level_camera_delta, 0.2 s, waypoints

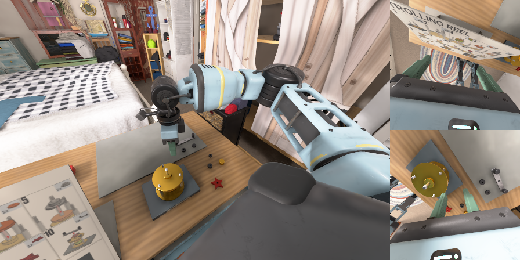R -79 346 328, -1 100 1, -14 -1 99, 39. L -422 167 -5, 0 100 0, 79 0 62, 110. Base. Head -38 39. Camera 505, 0 63 78, 100 0 0

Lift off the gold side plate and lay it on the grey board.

R490502455499507501504 L500500500 B500500500
